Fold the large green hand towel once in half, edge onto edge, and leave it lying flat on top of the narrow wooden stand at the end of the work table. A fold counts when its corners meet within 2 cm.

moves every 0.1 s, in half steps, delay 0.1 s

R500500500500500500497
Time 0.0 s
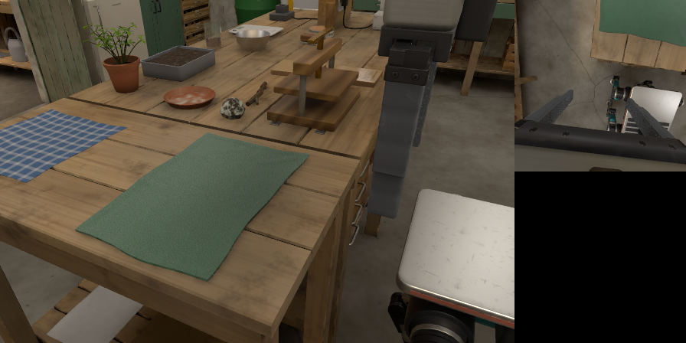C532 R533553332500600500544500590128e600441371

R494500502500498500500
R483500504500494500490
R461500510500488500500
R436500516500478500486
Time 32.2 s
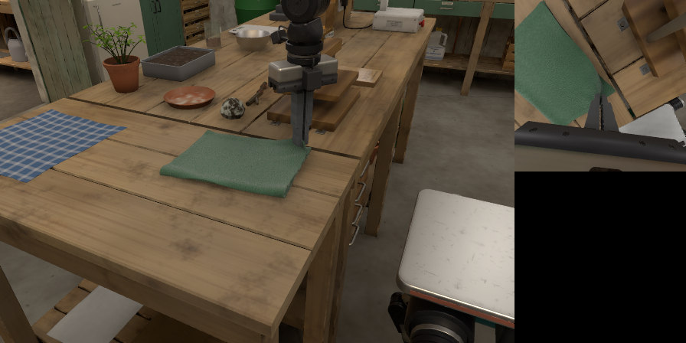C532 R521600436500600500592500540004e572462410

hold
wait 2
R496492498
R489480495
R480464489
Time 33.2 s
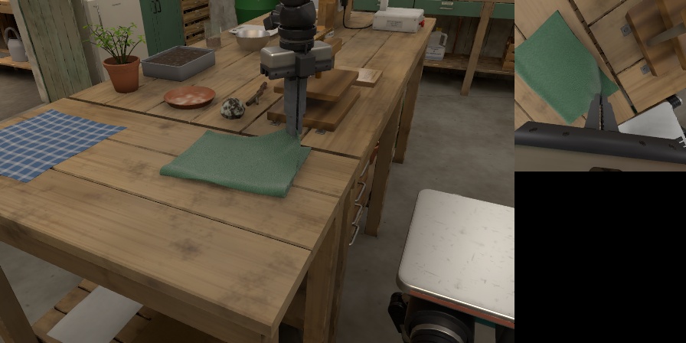C532 R516592434500600500592500540004e573460408

R463446479
R466446483
R474448491
R485456503
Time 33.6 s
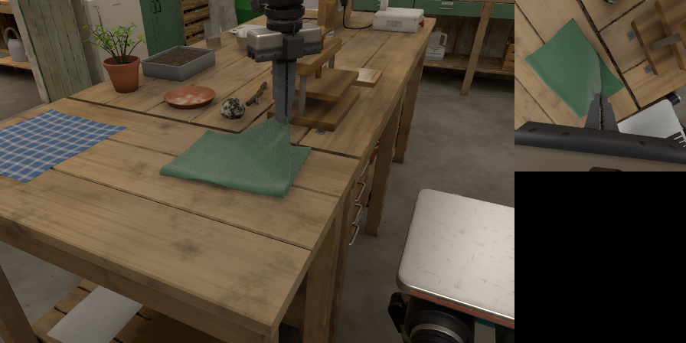C532 R510583431500600500592500540004e574458405

R497468510
R503482510
hold
hold
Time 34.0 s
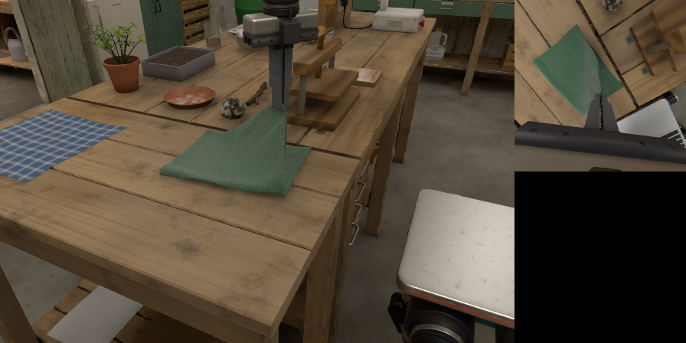C532 R510578432500600500592500540004e576456404

hold
R504494502
R507492507
R516492513
R523496518
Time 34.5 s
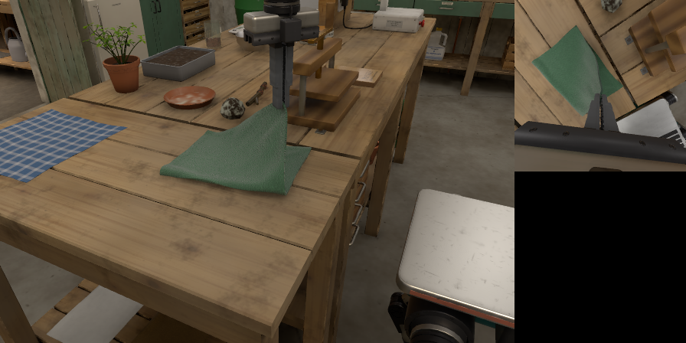C532 R510577432500600500592500540004e577455405

R527506520
R527518520
R527528520
R524532517
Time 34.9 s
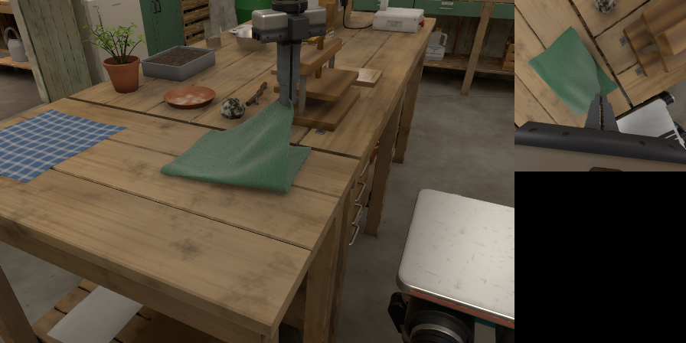C532 R514577435500600500592500540004e578454406

R524534517
R522536514
R520538515
R519538513
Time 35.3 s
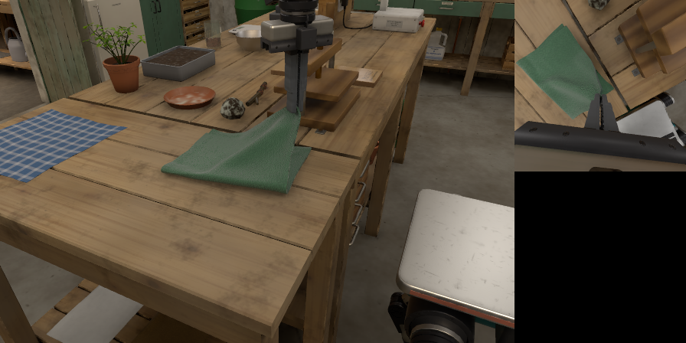C532 R518583438500600500592500540004e578455408

R515532511
R512524506
R507516503
hold
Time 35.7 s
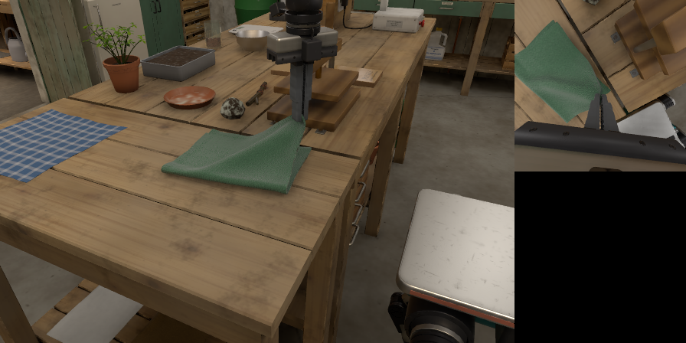C532 R520588440500600500592500540004e577457410

hold
hold
hold
hold
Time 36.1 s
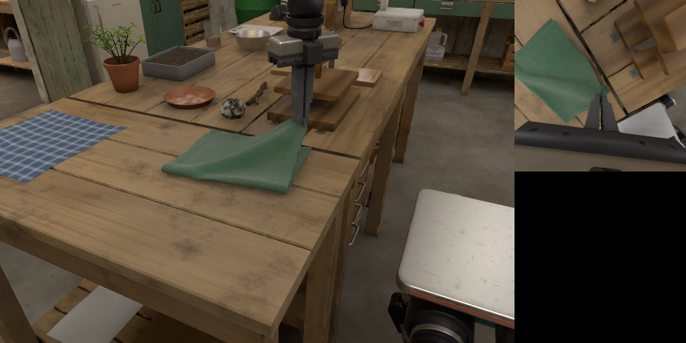C532 R521589440500600500592500540004e576457410

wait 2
R501506502
R504516502
R508532504
R511544505
R513550505
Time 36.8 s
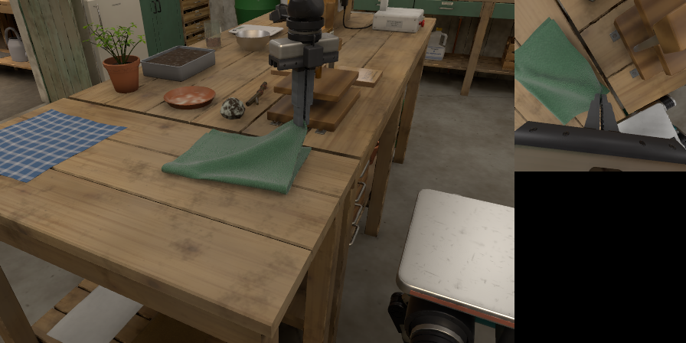C532 R521591441500600500592500540004e576458411

R513552505
R513544505
R510534503
R507520503
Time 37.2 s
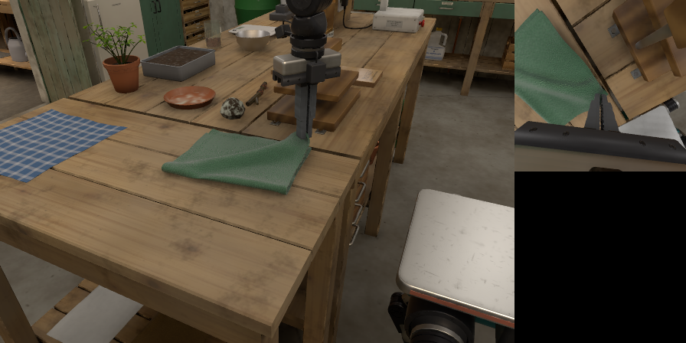C532 R523599441500600500592500540004e573462413

R501510502500500500510
hold
hold
hold
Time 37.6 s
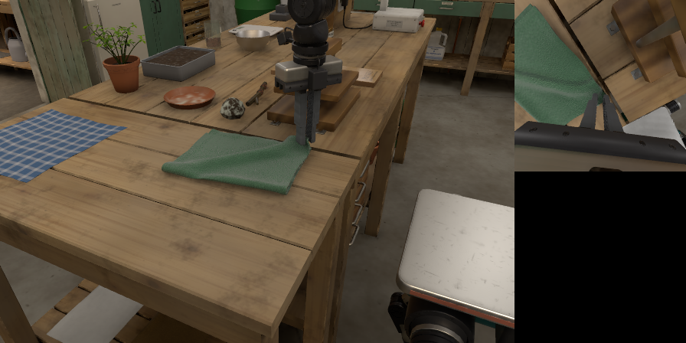C532 R524602442500600500592500540014e572463414

R503500500500500500518
R510498503
R516496506500500500514
R519488509
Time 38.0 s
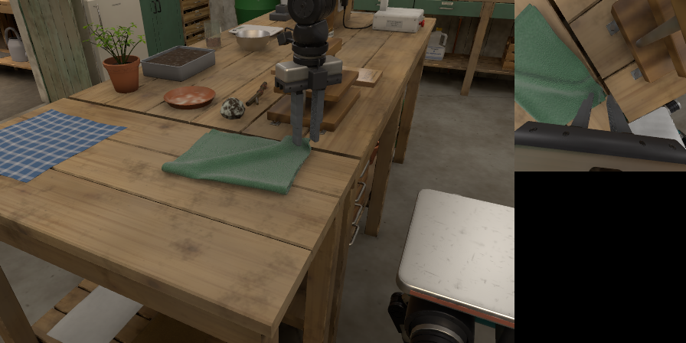C532 R524602442500600500592500540032e572463414

R519482509
R511474509501498502500
R502468506501494502500
R484458509503484500500
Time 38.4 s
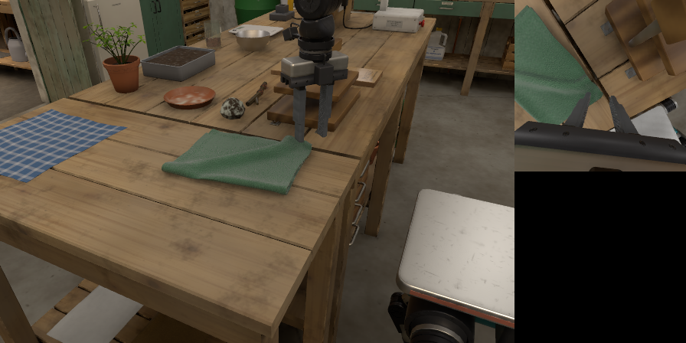C532 R527600443500600500592500540046e575460414

R471452511503472500500
R456454517503462500500
R446460521504454502500
R438474524504452502500
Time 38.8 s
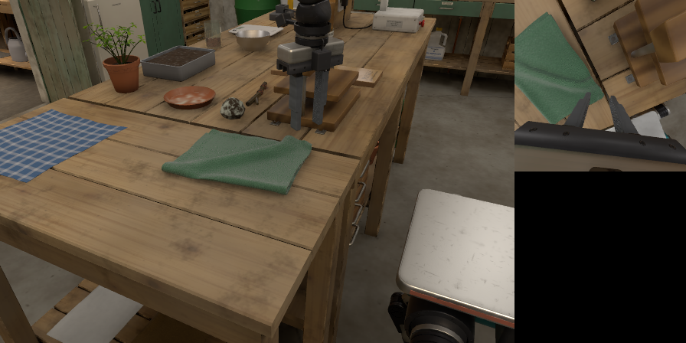C532 R524593445499600501586500551046e577458414

R434486525506450501500
R432494526506450501500
R430500525505448504500
R430500525505448504500
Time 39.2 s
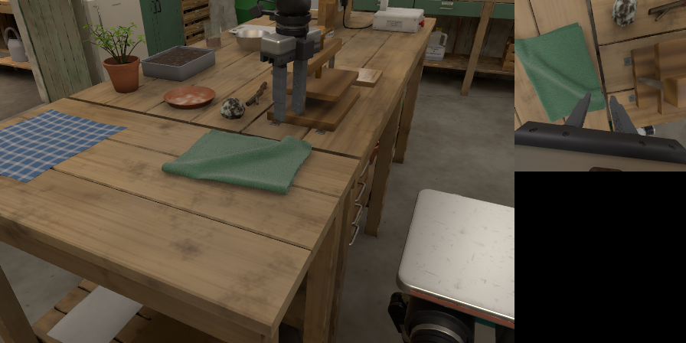C532 R513589449498600503568499573046e575461416

R430502525505448504500
R430502525505450504500
R428502526505450504500
R429502528505450504500
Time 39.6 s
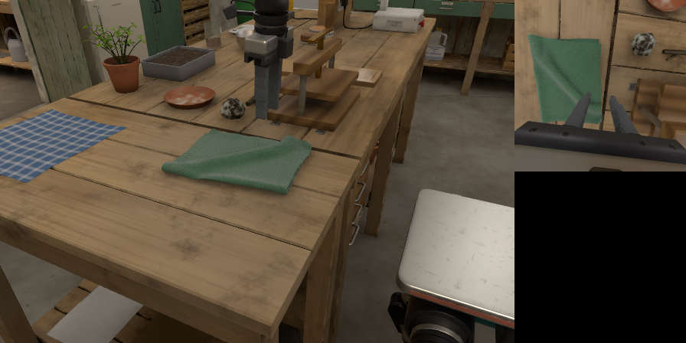C532 R502589453495600505544498590046e571467421

R429502528505450504500
R430502525505448504500
R430502525505450504500
R430502525505448504500
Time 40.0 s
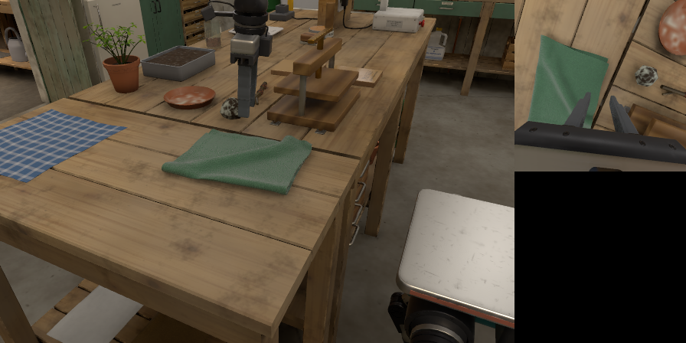C532 R490590457492600506517496598046e567476425

R430502525507450503500
R430502525507450503500
R434502525504454502500
R448502520504462502500
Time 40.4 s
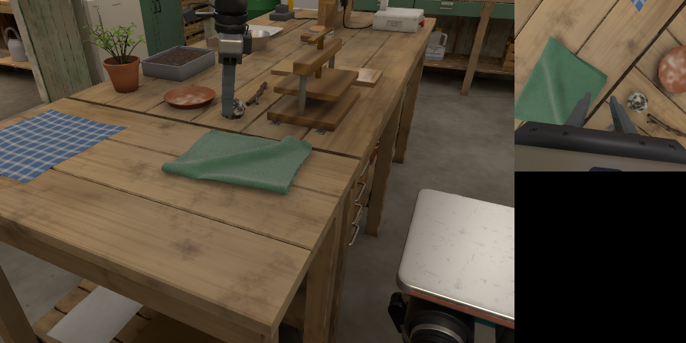C532 R479590461489599506488493599046e563487428

R463502514502472503500
R477502506
hold
R497502502500498500500
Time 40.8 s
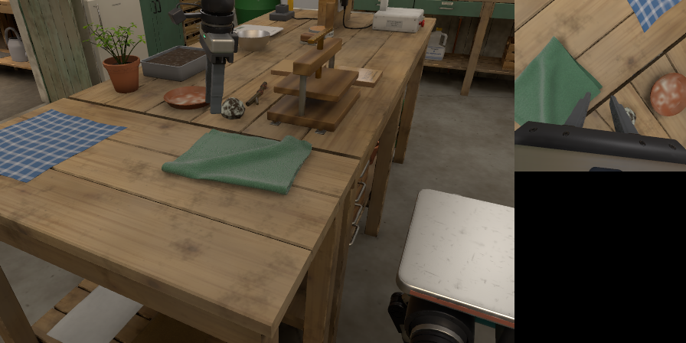C532 R472590464487599505470491595046e560497430

hold
hold
hold
R500510500
R500524500
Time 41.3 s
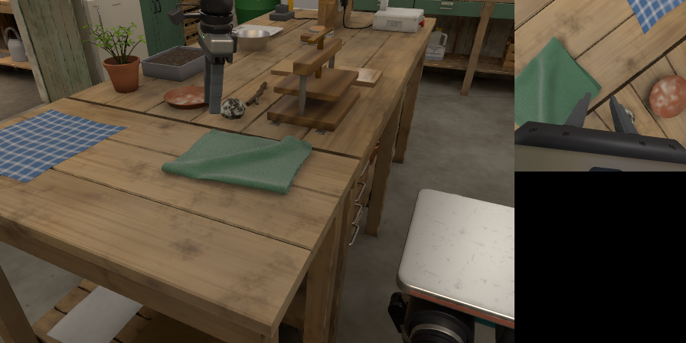C532 R471590464487599505469491595046e560498430

R500546500
R498564501
R500564500
R498552501
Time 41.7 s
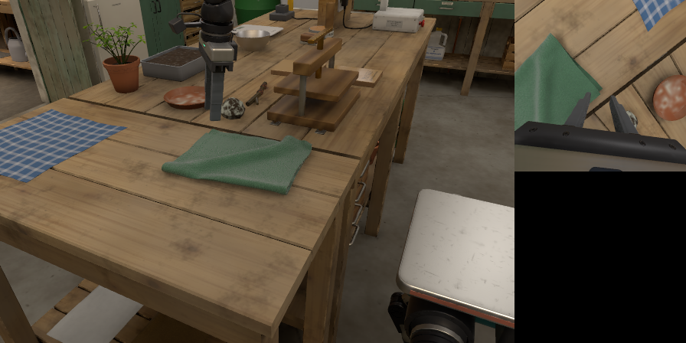C532 R471596464487599505469491595046e559501430

R500540500
R500532500
R503524493
R504514488500500500486
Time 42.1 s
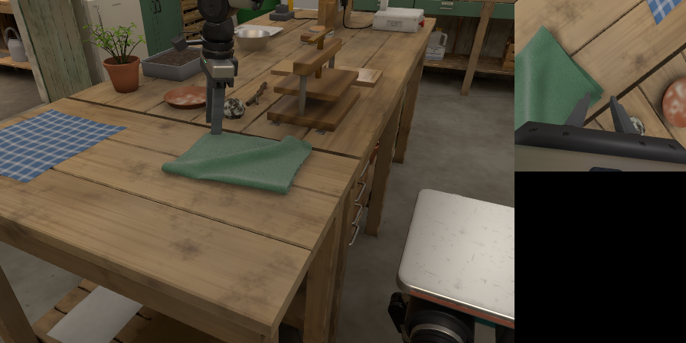C532 R471604464487599505469491595046e558506431

R506506484
R506502481500500500482
R508502480
R508502480
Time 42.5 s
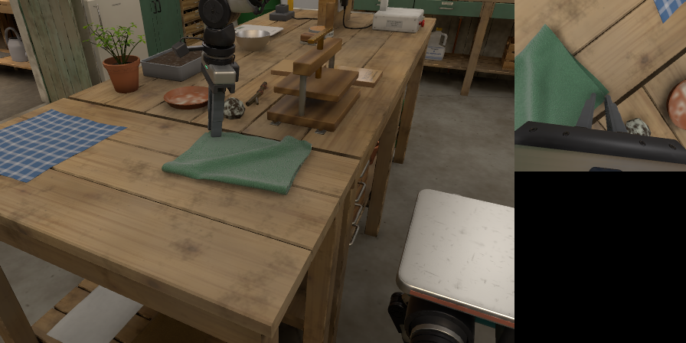C532 R472606462487599505469491595018e558504430

R506502484
hold
hold
R500502500500500500491
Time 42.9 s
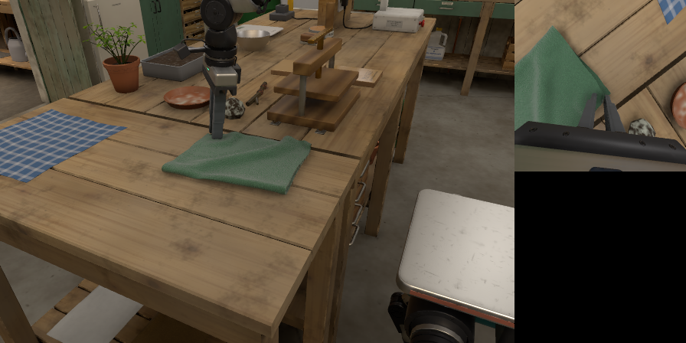C532 R473606459487599505470491595018e559501429

R500502500500500500491
R500502500500500500495
hold
hold
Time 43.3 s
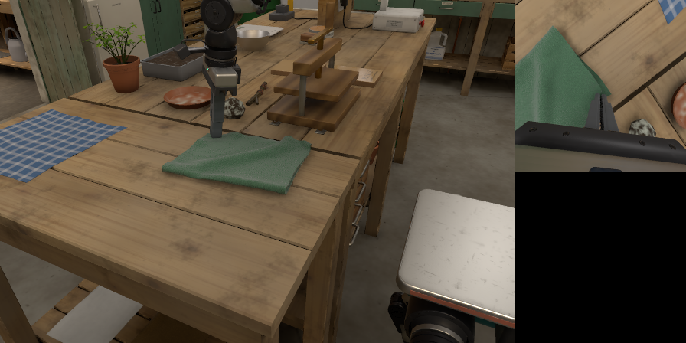C532 R473606459487599505470491595003e559501429

hold
hold
R500500500
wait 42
R500500500
R500494500
R500484500
R497472500
R494464499
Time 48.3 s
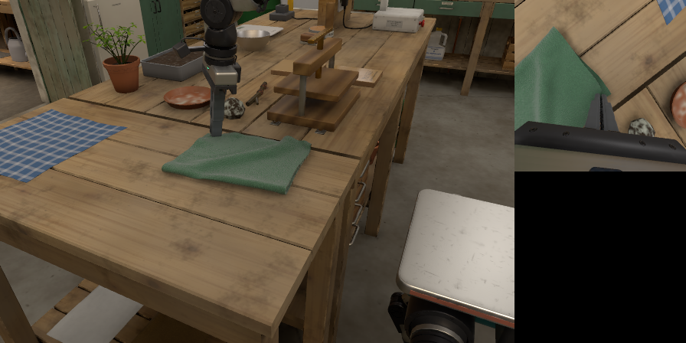C532 R473605459487599505469491595003e559501429

R487464499501500502500
R484470502
R482484505501500502500
R483498507501500502500
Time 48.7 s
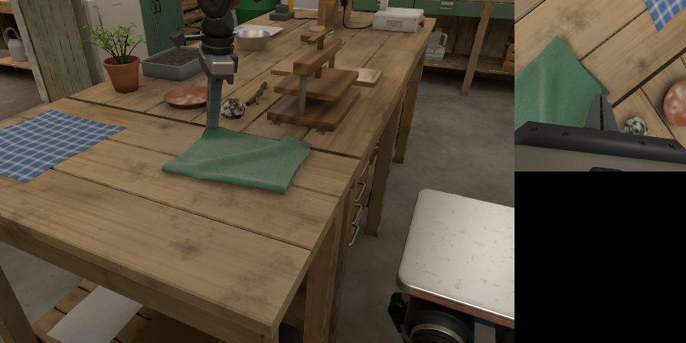C532 R471599459486599506470490595003e559499428

R486510508
R489516508
hold
hold
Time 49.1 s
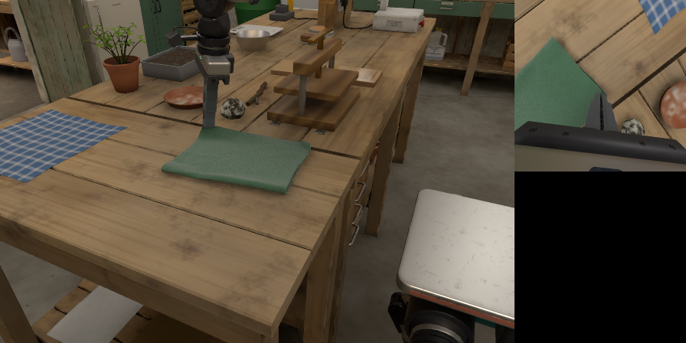C532 R469600461486599506470490595003e558503428

hold
hold
R500506503
R499508506
hold
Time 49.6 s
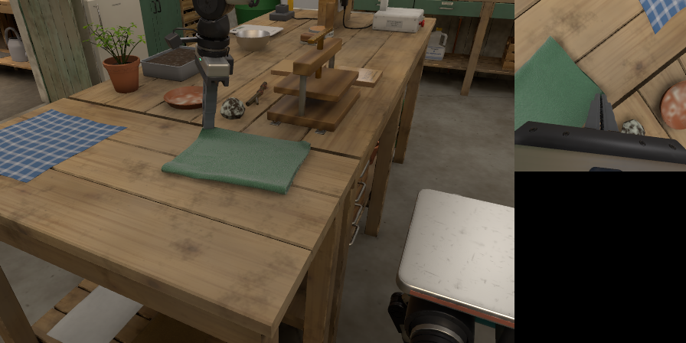C532 R469601461486599506470490595003e558504428

R501504504500500500511
hold
hold
hold
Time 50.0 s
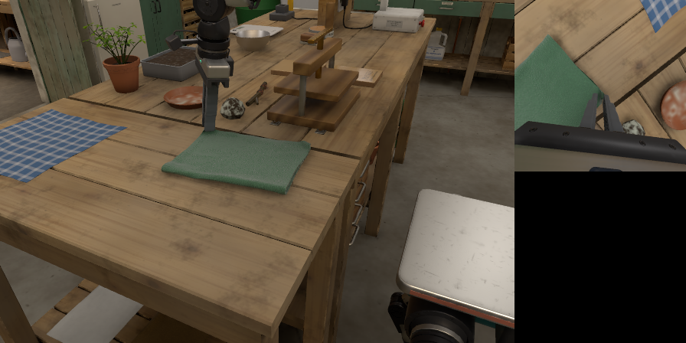C532 R469602462486599506470490595014e558505429

R498500501500500500518
R497498507
R496494515500500500514
R495486521
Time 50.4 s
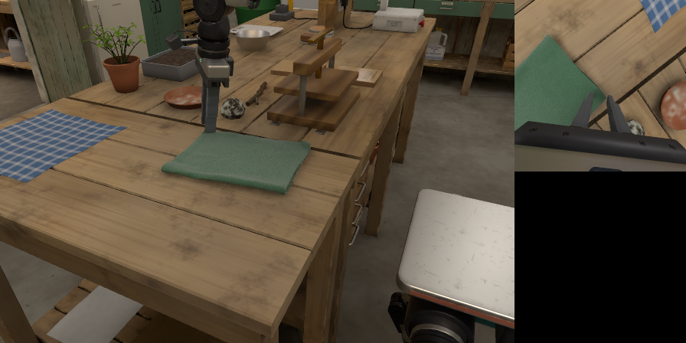C532 R468602462486599506470490595032e558506429

R497480520
R501472509
R511464495
R525448470498500497500
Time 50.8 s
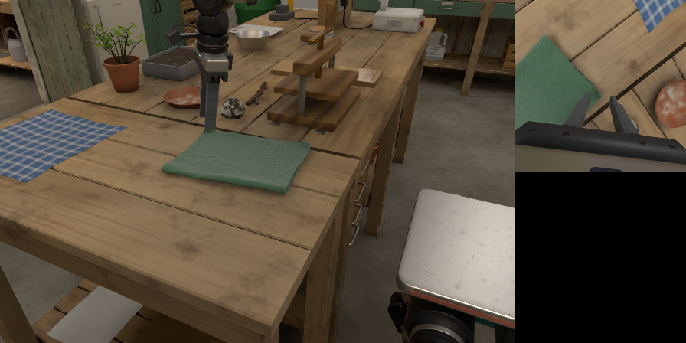C532 R468599465486599506470490595046e558508430

R542434446498500494500
R558424422496500491500
R567420408495500489500
R573420399494500487500
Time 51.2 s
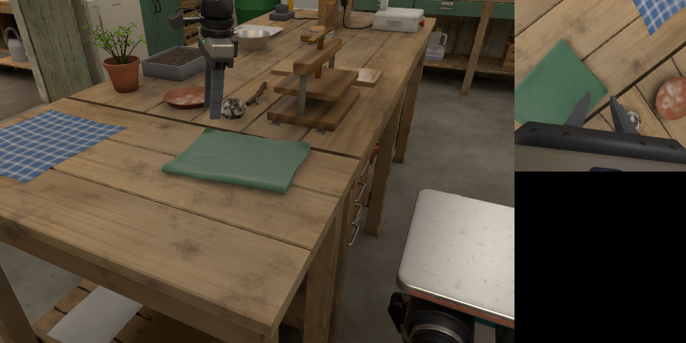C532 R473590458488599505469491595046e561491428

R574420396494502485500
R574422396494502485500
R570428404495500486500
R558442422495500489500
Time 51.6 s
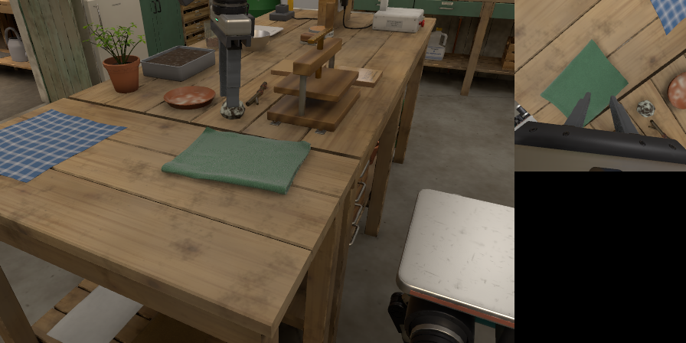C532 R485577442495600503470496595046e568472420

R543458443
R523476467
R510488483498500497500
hold
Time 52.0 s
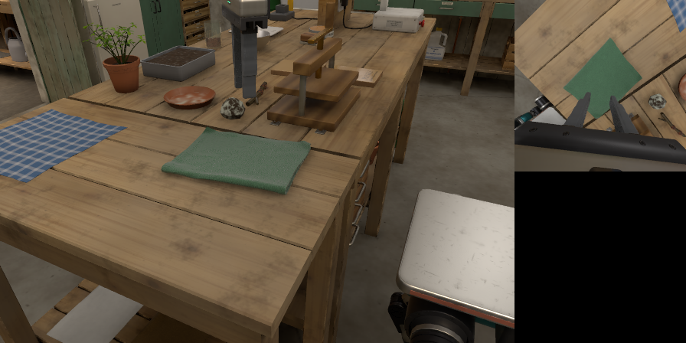C532 R493569431499600501470499595046e573462416

hold
hold
hold
hold
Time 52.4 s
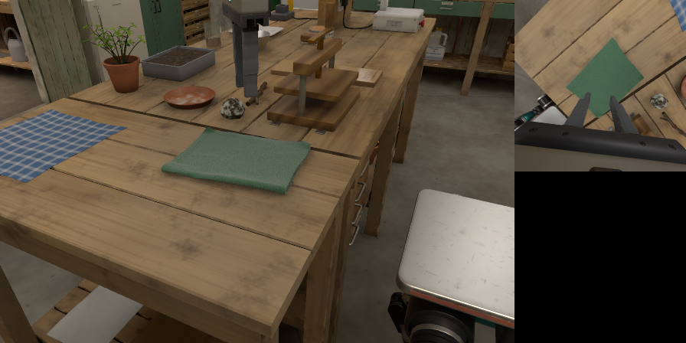C532 R493568430500600500469500595046e573462416

hold
hold
hold
hold
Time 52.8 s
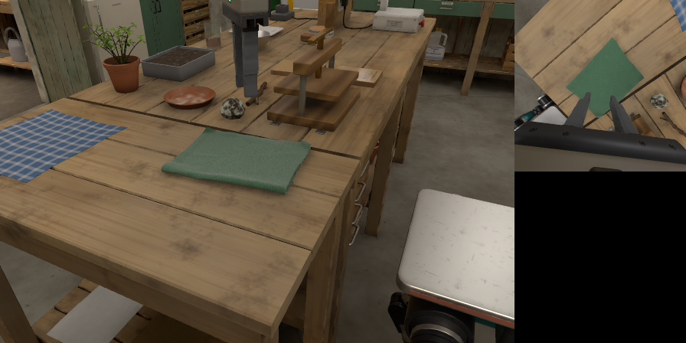C532 R493568430500600500470500595046e573462416

hold
hold
hold
hold
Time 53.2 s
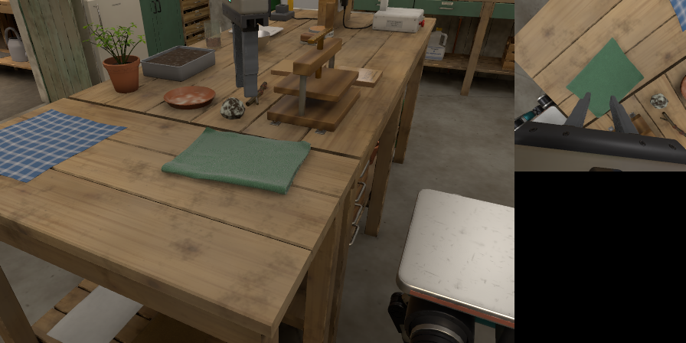C532 R493568430500600500470500595046e573462416

hold
hold
hold
hold
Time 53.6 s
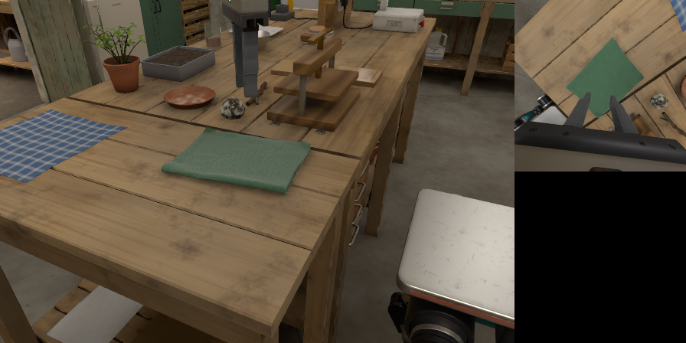C532 R493568430500600500470500595046e573462416

done
